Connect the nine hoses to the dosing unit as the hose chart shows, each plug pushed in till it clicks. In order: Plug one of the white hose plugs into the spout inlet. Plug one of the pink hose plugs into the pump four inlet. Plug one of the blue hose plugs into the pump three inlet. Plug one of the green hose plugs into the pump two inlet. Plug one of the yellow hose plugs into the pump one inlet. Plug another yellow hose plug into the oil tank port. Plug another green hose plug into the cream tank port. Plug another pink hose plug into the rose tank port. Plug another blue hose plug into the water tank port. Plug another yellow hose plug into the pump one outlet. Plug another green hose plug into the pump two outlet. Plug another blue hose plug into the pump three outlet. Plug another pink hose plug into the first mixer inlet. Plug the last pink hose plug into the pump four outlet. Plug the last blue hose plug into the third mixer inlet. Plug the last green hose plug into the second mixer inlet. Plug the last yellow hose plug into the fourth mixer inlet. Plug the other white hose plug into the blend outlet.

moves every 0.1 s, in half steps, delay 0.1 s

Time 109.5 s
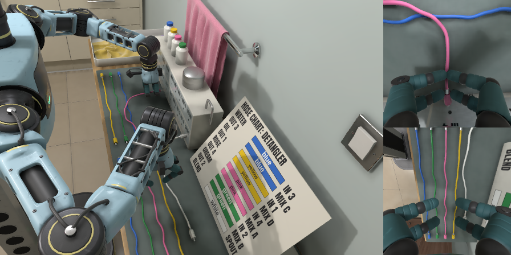C544 R493671372499600499594501534024t519480609i519520609m481520609r481480609e466616299 L477693495505600501474500597000t519506610i519492610m481488609r481513609e404635523

L512500503
L512500503
L510500503
L509498504
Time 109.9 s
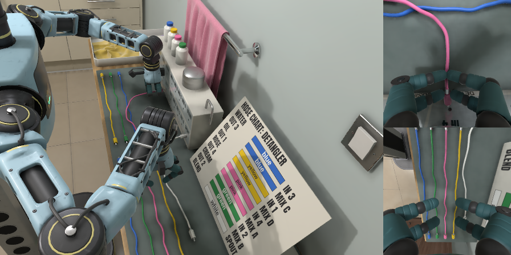C544 R493671372499600499594501534024t519480609i519520609m481520609r481480609e466616299 L479694496505600501474500597000t519506610i519492610m481488609r481513608e406636523

L507498503
L505498503
L505498503
hold
